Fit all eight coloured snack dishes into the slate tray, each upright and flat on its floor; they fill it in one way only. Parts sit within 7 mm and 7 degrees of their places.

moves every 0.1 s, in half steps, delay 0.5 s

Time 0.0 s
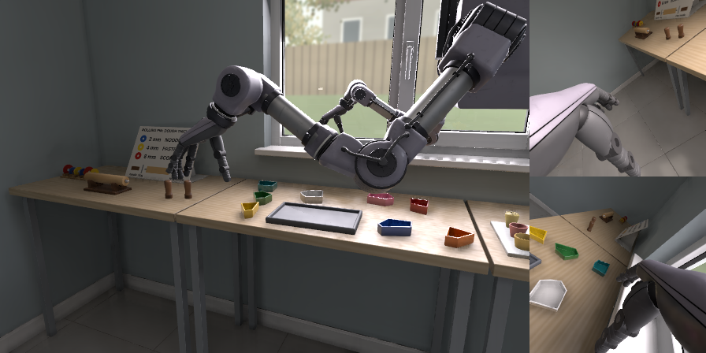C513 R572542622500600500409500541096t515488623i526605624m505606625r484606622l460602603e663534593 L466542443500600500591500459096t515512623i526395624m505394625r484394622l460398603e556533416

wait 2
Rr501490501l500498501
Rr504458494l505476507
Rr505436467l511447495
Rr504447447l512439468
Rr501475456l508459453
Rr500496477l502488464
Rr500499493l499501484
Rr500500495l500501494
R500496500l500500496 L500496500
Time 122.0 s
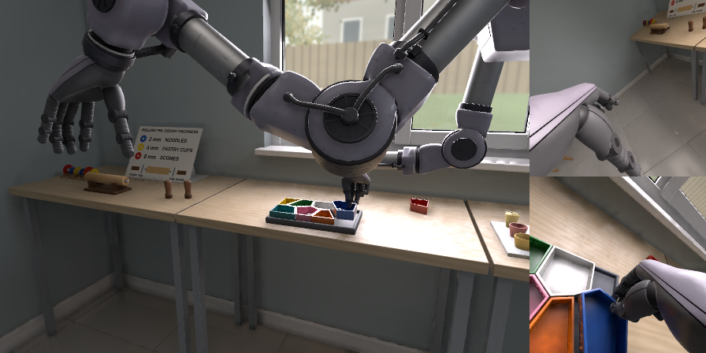C513 R572587525494599490564511576000t515541624i521555625m505554624r488542556l472539551e623531460 L437517384500600500588500453096t515512623i526395624m505394625r484394622l460398603e525508350

R500508500
R501508502
R500508500
R500506500
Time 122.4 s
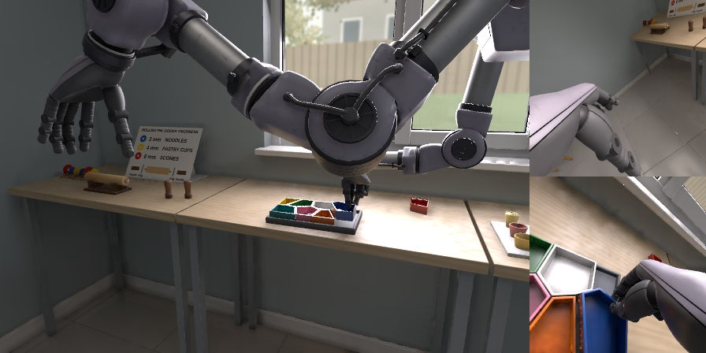C513 R572588525494599490564511576000t515541624i521555625m505554624r488542556l472539551e623531460 L437517384500600500588500453096t515512623i526395624m505394625r484394622l460398603e525508350

hold
hold
R500500500
Rt505528487m500489495r500501500l500501500
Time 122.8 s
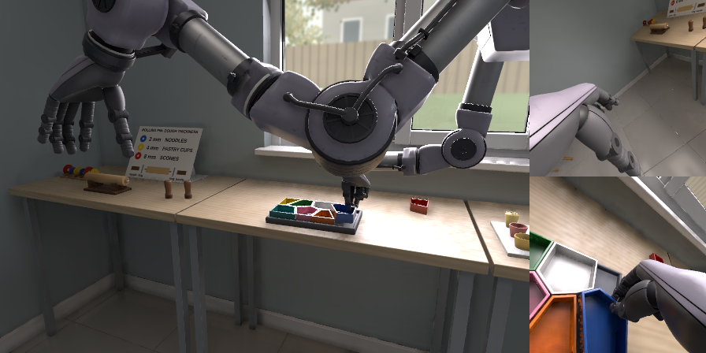C513 R572590525494599490564511576000t515541624i521555625m505554624r488542556l472539551e623531460 L437517384500600500588500453096t515512623i526395624m505394625r484394622l460398603e525508350

hold
hold
R499500503500502500500
R497502506
R496504509
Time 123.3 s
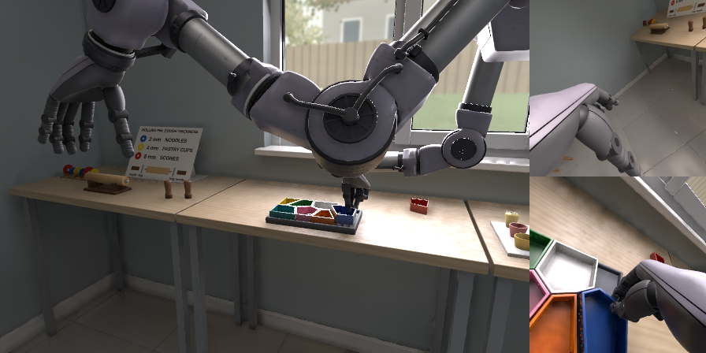C513 R572591525494599490564511576000t515541624i521555625m505554624r488542556l472539551e623531460 L437517384500600500588500453096t515512623i526395624m505394625r484394622l460398603e525508350

R497504506
R498504501
R500506500
R500508500
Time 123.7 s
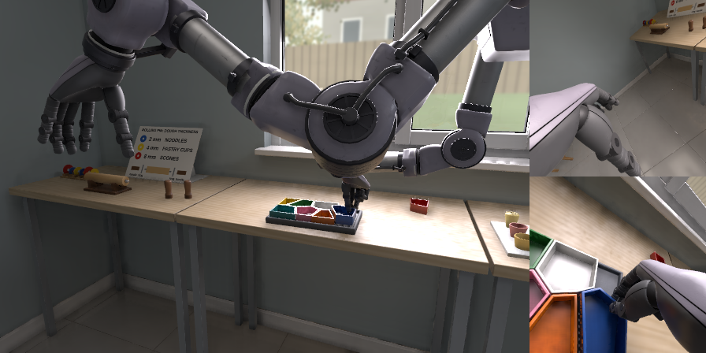C513 R572591525494599490565511575000t515541624i521555625m505554625r488543556l472540551e623531461 L437517384500600500588500453096t515512623i526395624m505394625r484394622l460398603e525508350

R501510502
R498508501
R498506501
hold
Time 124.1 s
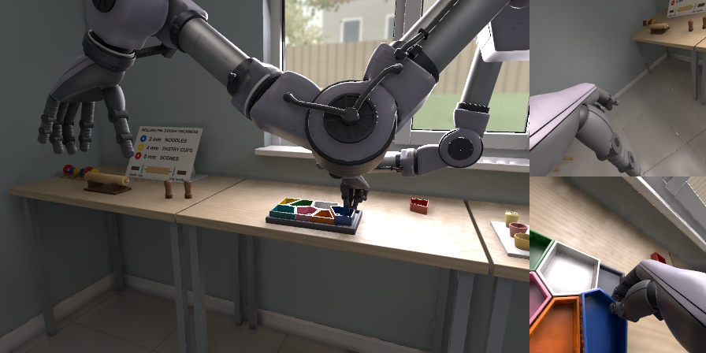C513 R571593526494599490565511575000t515541624i521555625m505554625r488543556l472540551e622531462 L437517384500600500588500453096t515512623i526395624m505394625r484394622l460398603e525508350

hold
hold
hold
hold
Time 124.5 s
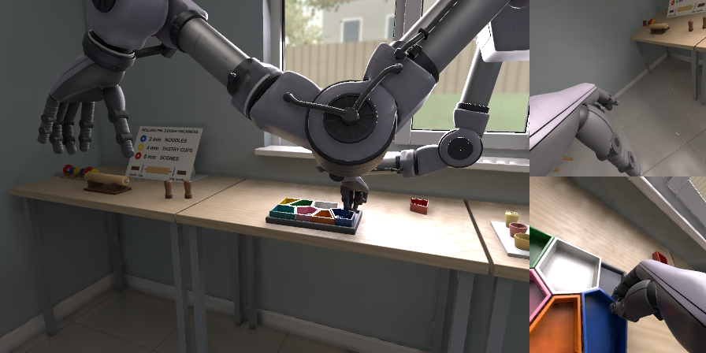C513 R572594526494599490565511575000t515541624i521555625m505554625r488543556l472540551e622531462 L437517384500600500588500453096t515512623i526395624m505394625r484394622l460398603e525508350

R499498498
hold
R499498498
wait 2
Rt504524489i499488495m500491495
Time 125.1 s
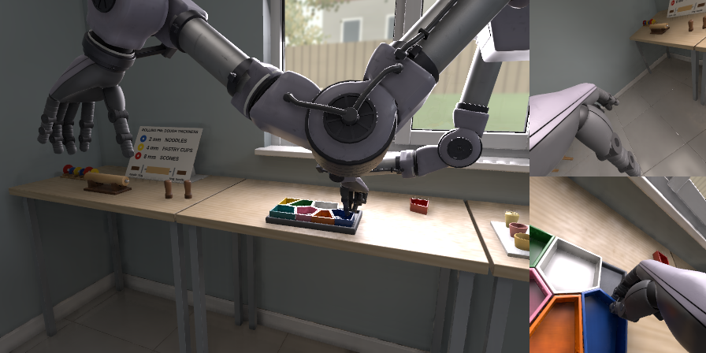C513 R571595526494599490565511575000t515541624i521555625m505554625r488543556l472540551e622531462 L437517384500600500588500453096t515512623i526395624m505394625r484394622l460398603e525508350

R500500500t501510496i500495498m500496498
Rt500499500i500501500m500501500
hold
Ri500501500m500501500
Rt500500499i500501500m500501500
Rt500498500i500502500m500502500
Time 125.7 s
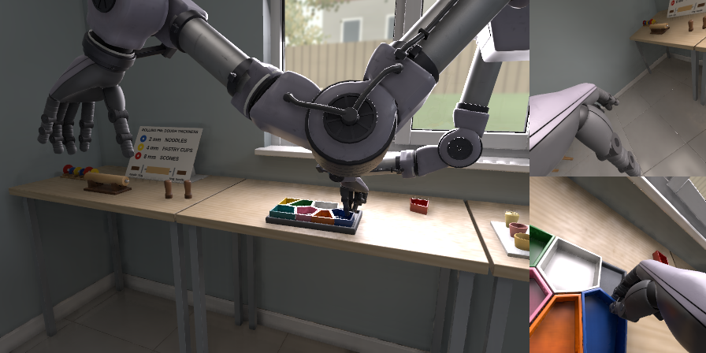C513 R571595526494599490565511575000t515541624i521555625m505554625r488543556l472540551e622531462 L437517384500600500588500453096t515512623i526395624m505394625r484394622l460398603e525508350

Rt500493500i501506500m500506500r500499502l500499502
Rt500492500i501506500m500506500r500499505l500499504
Rt500495500i500504500m500504500r500499505l500499504
Ri500501500r500499505l500499505
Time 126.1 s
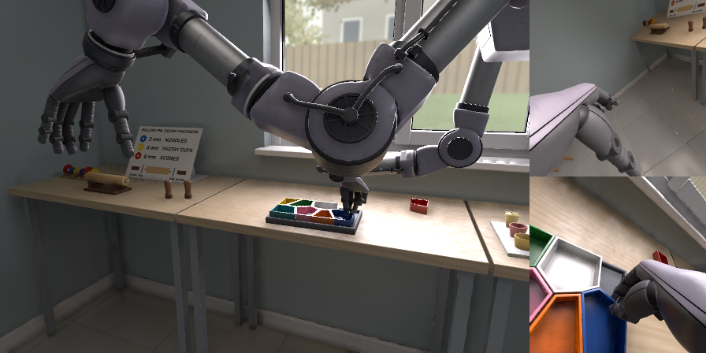C513 R571595525494599490565511575002t515539625i521557625m505556625r488543556l472540551e622531462 L437517384500600500588500453096t515512623i526395624m505394625r484394622l460398603e525508350

Ri500499500r500499505l500499504
Rr500499505l500499504
Rl500499502
hold
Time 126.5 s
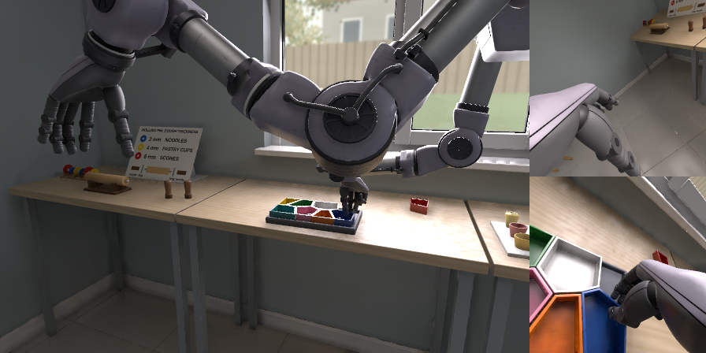C513 R571595526494599490565511575015t515532624i522563625m505562625r488542560l473539554e622531462 L437517384500600500588500453096t515512623i526395624m505394625r484394622l460398603e525508350

Rt500499500i500501500m500501500
R500494500t500498500i500502500m500502500
R500486500
R500478500t500499500
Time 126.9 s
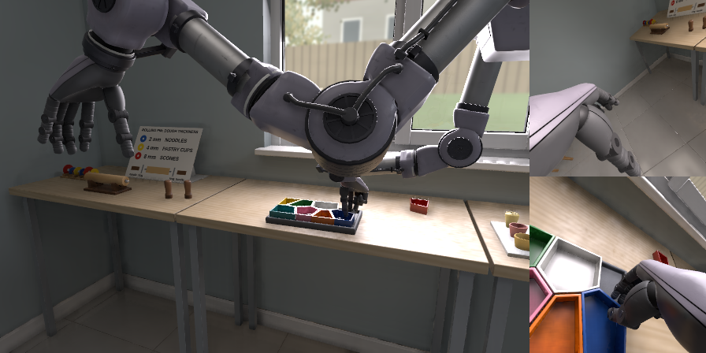C513 R571595526494599490565511575015t515532625i522562625m505562625r489541565l473538559e622531462 L437517384500600500588500453096t515512623i526395624m505394625r484394622l460398603e525508350

R500470500
R509464504
R524464512500498500500
R545470522501496497500
R560476529501494497500
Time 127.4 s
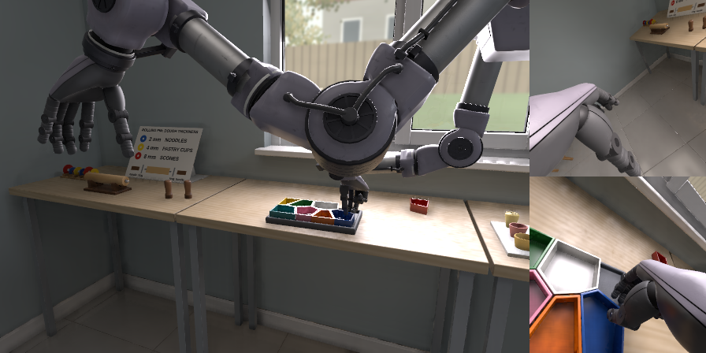C513 R571593526494599490565511575018t515530625i522564625m505563625r489541566l473538559e622531462 L437517384500600500588500453096t515512623i526395624m505394625r484394622l460398603e525508350

R570484535502492499500
R575490540504492498500
R578496541504492498500
R578498541504492498500
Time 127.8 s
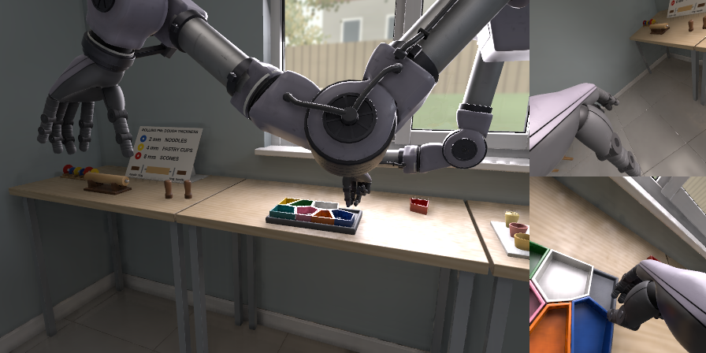C513 R575585527494599490564511576019t515530625i522564625m505564625r489541566l473538559e624531462 L437517384500600500588500453096t515512623i526395624m505394625r484394622l460398603e525508350

R576498537504492498500
R577500539504492498500
R578500541502492499500
R575496540502492499500
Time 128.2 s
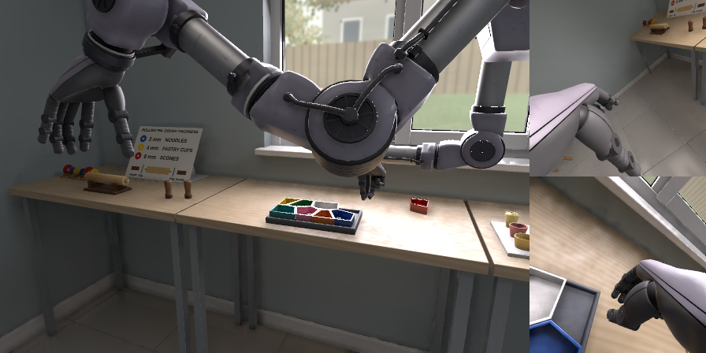C513 R592582536496600492560509580019t515530625i522564625m505564625r489541566l473538559e643531469 L437517384500600500588500453096t515512623i526395624m505394625r484394622l460398603e525508350

R578494541504492498500
R580496542504492498500
R580500542504492498500
R580502542504492498500
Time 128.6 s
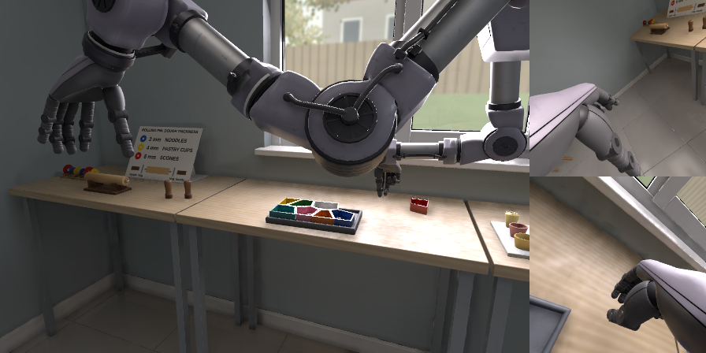C513 R606582543498600494555506583019t515530625i522564625m505564625r489541566l473538559e657528475 L437517384500600500588500453096t515512623i526395624m505394625r484394622l460398603e525508350

R579506542503492501500
R576510542503492501500
R569518536502494499500
R560524529504494498500
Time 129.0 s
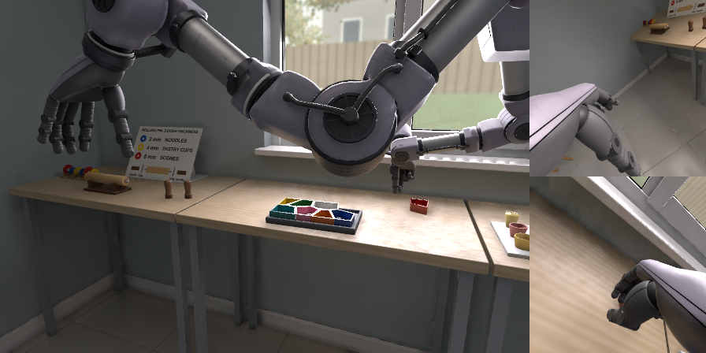C513 R624582553499600496550504587019t515530625i522564625m505564625r489541566l473538559e680514488 L437517384500600500588500453096t515512623i526395624m505394625r484394622l460398603e525508350

R550528523
R540526515502496499500
R529522512
R520514508502498499500
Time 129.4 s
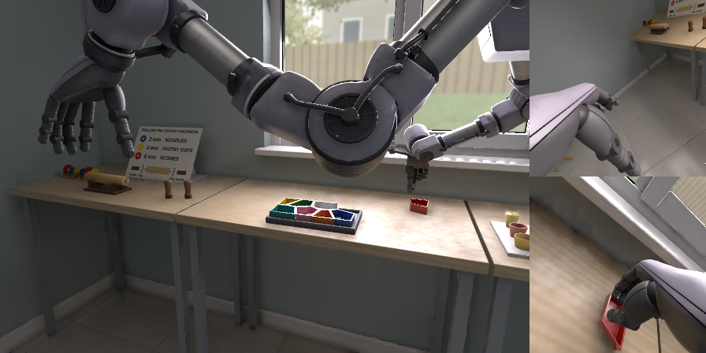C513 R639583561499600498545502589019t515530625i522564625m505564625r489541566l473538559e690502497 L437517384500600500588500453096t515512623i526395624m505394625r484394622l460398603e525508350

R511506503
hold
hold
hold
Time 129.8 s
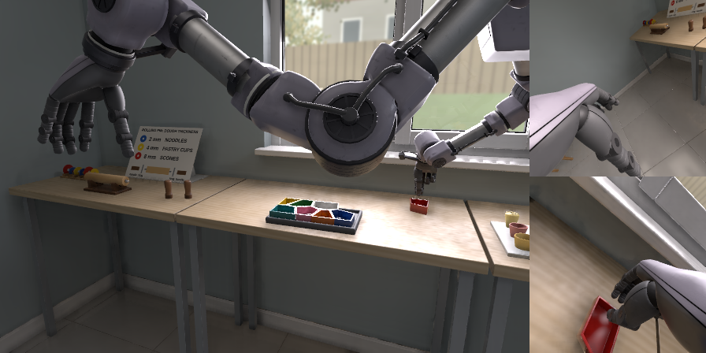C513 R649589566500600499542501591019t515530625i522564625m505564625r489541566l473538559e693498499 L437517384500600500588500453096t515512623i526395624m505394625r484394622l460398603e525508350

R500504500
R500510500
R500518500
R502524499
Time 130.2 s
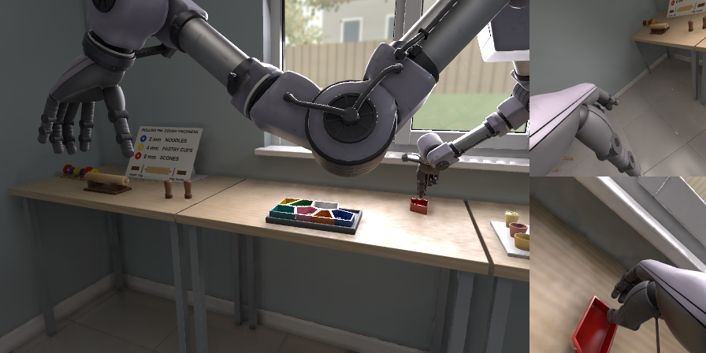C513 R651590566500600500542500591019t515530625i522564625m505564625r489541566l473538559e693498498 L437517384500600500588500453096t515512623i526395624m505394625r484394622l460398603e525508350

R502524499
R502522499
R500516500
R500510500501500502500
hold
